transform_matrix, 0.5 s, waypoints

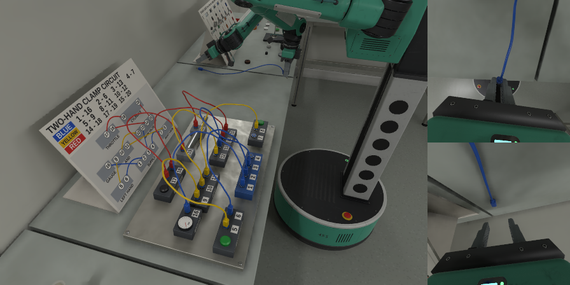R 760 -41 67, 80 -9 -59, 11 99 0, 44. L 335 7 79, 0 0 -100, -9 -100 0, 12. Base. Camera 251 1239 684, 25 -72 -65, -95 -32 -1
right matrix: -0.584 0.110 0.805 0.760 0.065 0.994 -0.088 -0.041 -0.809 0.001 -0.587 0.067; gripper: 0.044
left matrix: 0.996 -0.094 -0.001 0.335 -0.094 -0.996 -0.002 0.007 -0.001 0.002 -1.000 0.079; gripper: 0.012
base: 0.000 0.000 0.000

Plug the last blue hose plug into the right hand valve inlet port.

right matrix: -0.582 0.118 0.805 0.763 0.064 0.993 -0.100 -0.045 -0.811 -0.007 -0.585 0.057; gripper: 0.023
left gripper: 0.000
